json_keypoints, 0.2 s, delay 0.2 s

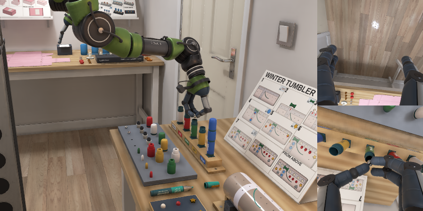R 544 -210 97, 0 0 -100, -26 97 0, 2, tips 0 -10 128, 12 10 131, -12 8 130. L 253 741 238, 0 0 -100, -100 0 0, 126, tips 0 75 145, 12 -74 147, -12 -74 147. Base. Camera 22 -1178 519, 34 88 -33, 93 -36 2
{"right": {"points": [544.6, -210.8, 216.5, 547.2, -220.9, 96.5, 541.6, -200.1, 96.6], "thumb": [0.0, -9.9, 128.4], "index": [11.5, 10.0, 131.1], "middle": [-11.5, 7.7, 129.8]}, "left": {"points": [253.2, 741.6, 358.1, 179.9, 741.3, 238.3, 326.0, 741.3, 238.0], "thumb": [0.0, 75.2, 145.4], "index": [11.5, -74.1, 146.5], "middle": [-11.5, -74.1, 146.5]}, "base": [0.0, 0.0, 0.000]}

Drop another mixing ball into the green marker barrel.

{"right": {"points": [544.5, -209.9, 211.0, 547.1, -219.2, 91.0, 541.8, -199.9, 91.0], "thumb": [0.0, -9.4, 128.5], "index": [11.5, 8.5, 130.6], "middle": [-11.5, 7.5, 129.8]}, "left": {"points": [253.2, 741.3, 358.2, 179.9, 741.2, 238.3, 326.0, 741.3, 238.0]}, "base": [0.0, 0.1, 0.000]}
